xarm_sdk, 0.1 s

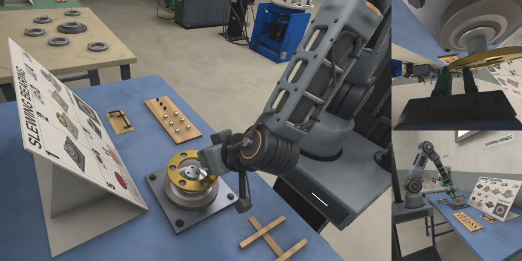R 388 -68 96, 0 -71 -71, 100 0 0, 25. Base. Camera 652 214 482, -47 -61 -63, -83 55 8
arm.set_servo_cartesian([388.0, -67.9, 95.8, -179.7, 44.9, 90.0])
arm.set_gripper_position(222)
base.move(0.0, 0.0, 0.0)

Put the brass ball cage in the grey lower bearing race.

arm.set_servo_cartesian([387.9, -69.2, 94.7, -180.1, 45.0, 89.7])
arm.set_gripper_position(0)
base.move(0.2, 0.0, 0.0)
